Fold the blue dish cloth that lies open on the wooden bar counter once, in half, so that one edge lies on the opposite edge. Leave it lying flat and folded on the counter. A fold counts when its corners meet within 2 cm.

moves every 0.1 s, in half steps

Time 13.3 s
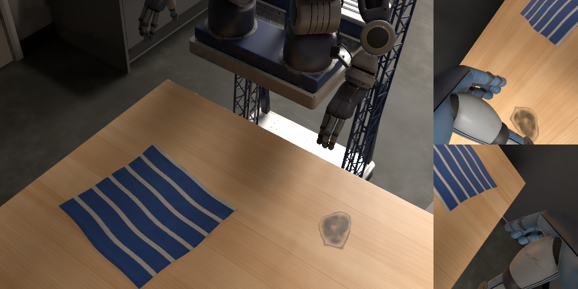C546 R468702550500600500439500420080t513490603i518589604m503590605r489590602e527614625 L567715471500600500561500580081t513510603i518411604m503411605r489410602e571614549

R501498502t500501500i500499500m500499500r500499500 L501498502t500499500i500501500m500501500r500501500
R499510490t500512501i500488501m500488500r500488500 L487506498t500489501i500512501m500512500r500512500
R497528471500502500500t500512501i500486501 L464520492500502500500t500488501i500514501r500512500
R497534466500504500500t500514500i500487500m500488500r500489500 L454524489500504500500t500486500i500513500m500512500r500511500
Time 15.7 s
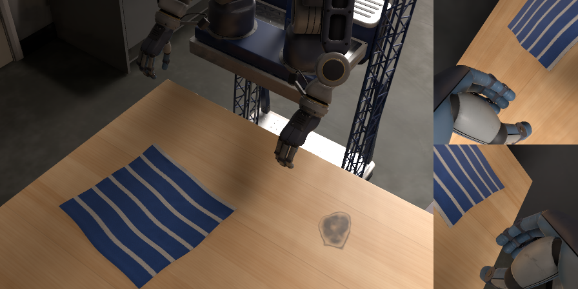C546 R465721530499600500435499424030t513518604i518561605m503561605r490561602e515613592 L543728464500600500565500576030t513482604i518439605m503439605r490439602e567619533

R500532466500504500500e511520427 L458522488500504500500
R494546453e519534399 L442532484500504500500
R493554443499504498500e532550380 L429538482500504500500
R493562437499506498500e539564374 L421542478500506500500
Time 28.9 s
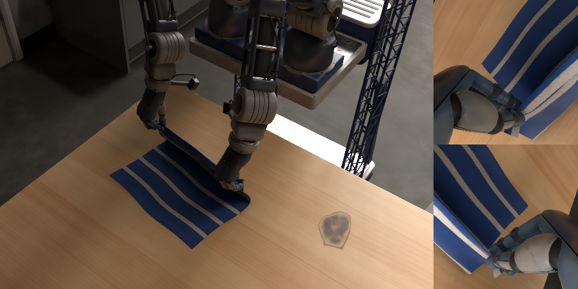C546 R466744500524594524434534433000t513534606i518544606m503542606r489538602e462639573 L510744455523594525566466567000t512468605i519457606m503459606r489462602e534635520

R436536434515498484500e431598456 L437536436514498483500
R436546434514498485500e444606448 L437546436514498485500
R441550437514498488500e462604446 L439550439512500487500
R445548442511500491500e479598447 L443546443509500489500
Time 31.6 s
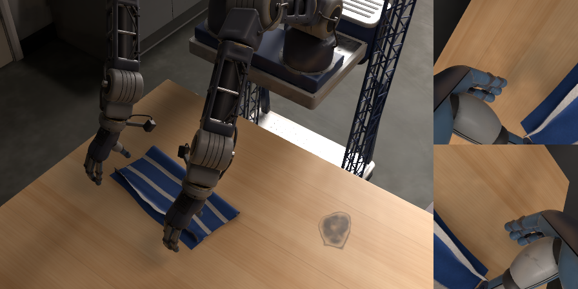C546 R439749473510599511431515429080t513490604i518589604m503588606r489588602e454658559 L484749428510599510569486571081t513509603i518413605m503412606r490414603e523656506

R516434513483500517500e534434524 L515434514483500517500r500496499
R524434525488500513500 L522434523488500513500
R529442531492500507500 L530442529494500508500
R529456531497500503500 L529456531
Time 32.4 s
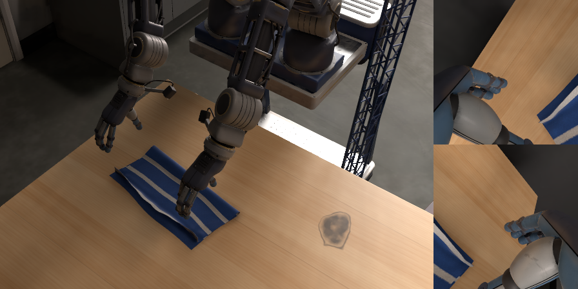C546 R447732480500600501430501428080t513490603i518588605m503590605r489590602e464639568 L492732436500600500570500572081t513511603i518413605m503410605r490410602e539638513

hold
hold
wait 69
R513518512503500497500 L513518515505500496500
R525538520508502491500 L526540528508502491500
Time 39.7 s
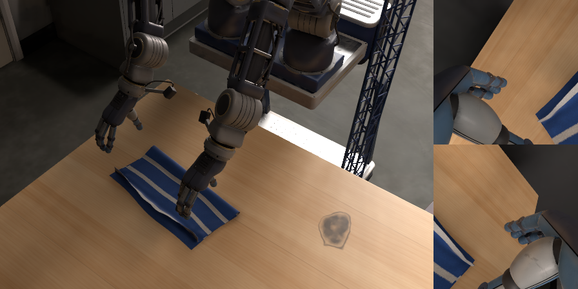C546 R448734481501600502430502428080t513490603i518588605m503590605r489590602e464640568 L493733437501600502570498572081t513511603i518412605m503410605r490410602e538638513

R529554525512502487500 L530554532512502487500
R528560523514502485500 L528560529514502485500
R520560517512502487500 L520560523514502485500e462530490
R513556510512502487500 L513556515514502485500
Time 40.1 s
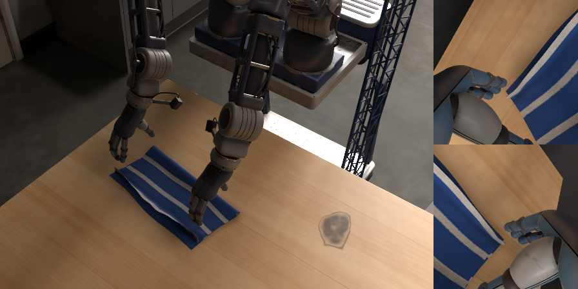C546 R453745486510599510430514430080t513490603i518588605m503590605r489590602e461645564 L498745443510599510570486570081t513511603i518412605m503410605r490410602e534642511

R505546503512502490500e472544482 L504546507512502487500
R500536500511502491500 L500536500509502489500
R493524495 L493524495506502495500
R488514489 L488514489
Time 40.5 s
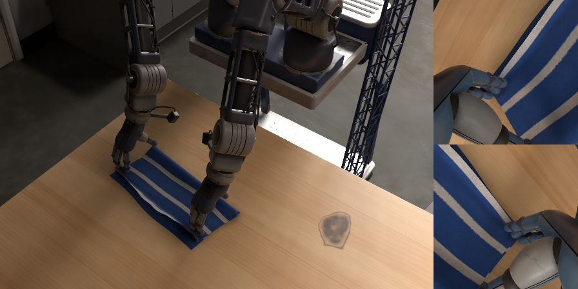C546 R454755486518597518431526433080t513490603i518588605m503590605r489590602e456653561 L498755444519596519569473567081t513511603i518412605m503410605r490410602e527649509

R487508488 L485506486
R485504486 L487504488
R488504489 L489506491
R492506494 L492506494
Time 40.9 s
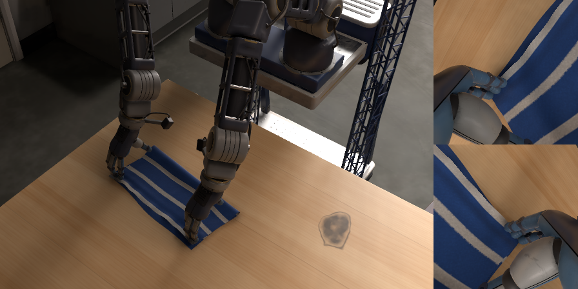C546 R451757483518597518431526433080t513490603i518588605m503590605r489590602e455656559 L495757441519596519569473567081t513511603i518412605m503410605r490410602e525653507

L497504497
L500500500
hold
R501500502
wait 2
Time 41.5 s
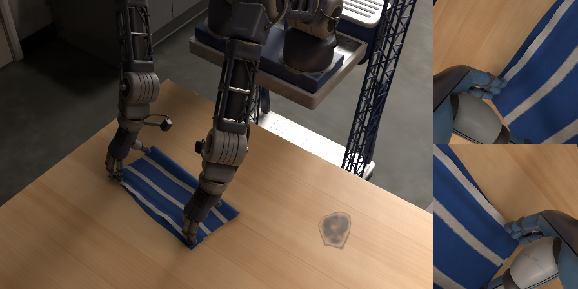C546 R450757482518597518430525433080t513490603i518588605m503589605r489590602e455657559 L495757440519596518569474567081t513511603i518412605m503411605r490410602e525654507

R501498502 Lm500498500
Rm500501500
hold
Rm501502500
hold
hold
Lm500498500
Rm500501500
hold
hold
hold
hold
hold
Rm499501500
hold
hold
hold
hold
hold
Rm500500501
hold
hold
Rm500500499
hold
Lm501498499
hold
hold
hold
Lm500499500
hold
hold
Lm499499501
Rm500500501
Lm499500501
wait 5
R501502502 Lm500499499
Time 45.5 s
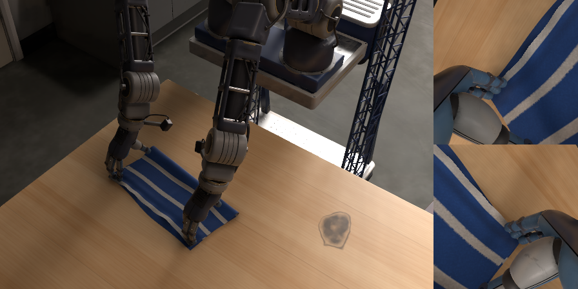C546 R450757482518597518430525433080t513489603i518588605m503590606r489590602e455657559 L495757440519597518570474567081t513511603i518412605m503410606r490410602e525654507

L501504502
hold
Rm500500499 L504500502m500499500
R503492503 L504490502
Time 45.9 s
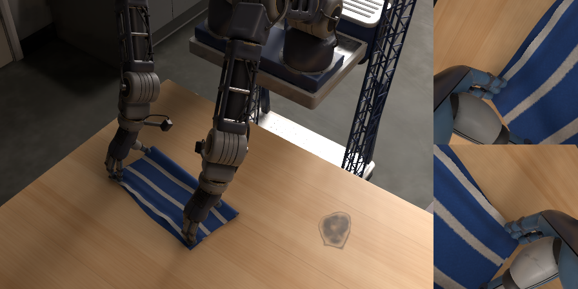C546 R450757482518597518430525433080t513489603i518588605m503589605r489590602e455657559 L495757440519597518570474567081t513511603i518412605m503410605r490410602e525654507

R503476503 L503476503500500500500
R503452503497500503500 L503452503495500504500
R505436506491500508500 L505434506492500509500m500501500
R511424509486500512500e528442529 L509424508489498512500
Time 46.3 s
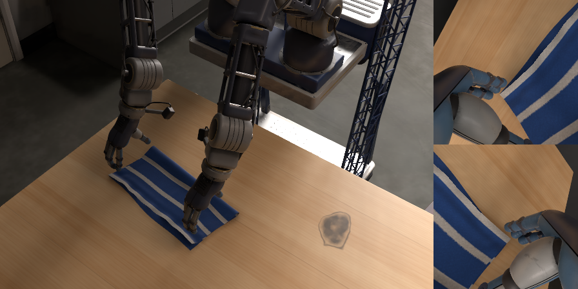C546 R451747483514598513430519432080t513489603i518588605m503589605r489590602e458650562 L495747440514598514570480568081t513511603i518412605m503410605r490410602e528647510

R513422512486500515500e534440534 L513422512486500515500
R516428515485500516500e543440532 L514428517485500516500
R518440518485500516500e545446528 L517440517485500516500
R514458517488500513500 L516458515488500513500
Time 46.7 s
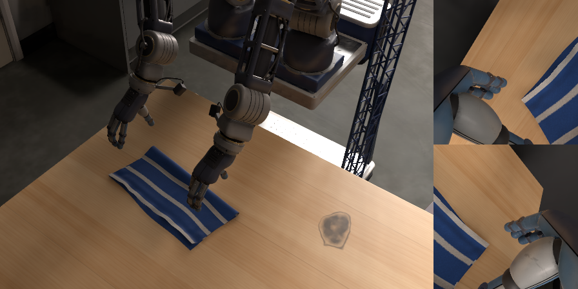C546 R454733486502600502428503430080t513489603i518588605m503589605r489590602e467637569 L498733443503600503572496570081t513511603i518412605m503410605r490410602e540635516

R512476514494500508500 L513474512492500509500
R508488506497500503500 L507488508
hold
hold
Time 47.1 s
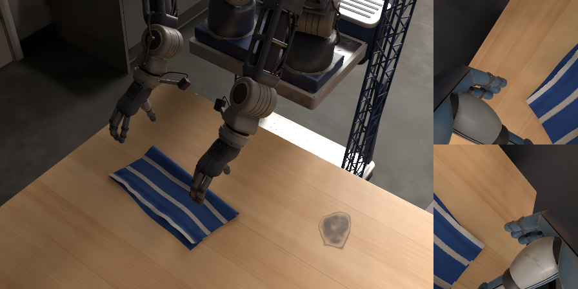C546 R455730486500600500428500430080t513489603i518588605m503589605r489590602e470634571 L499731444500600501572500570081t513511603i518412605m503410605r490410602e546632517

hold
hold
hold
hold
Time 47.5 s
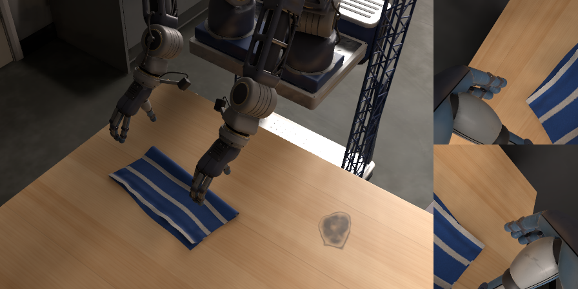C546 R455731486500600500428500430080t513489603i518588605m503589605r489590602e470634571 L499731444500600501572499570081t513511603i518412605m503410605r490410602e546632517

hold
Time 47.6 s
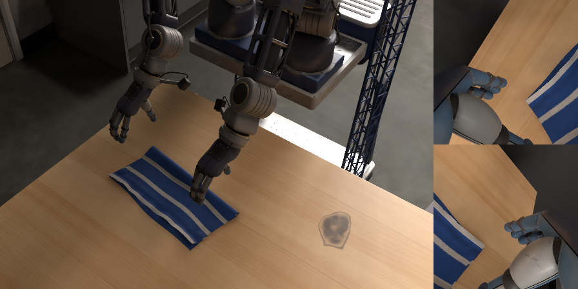C546 R455731486500600500428500430080t513489603i518588605m503589605r489590602e470634571 L499731444500600501572499570081t513511603i518412605m503410605r490410602e546632517

hold
hold
hold
hold
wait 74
done
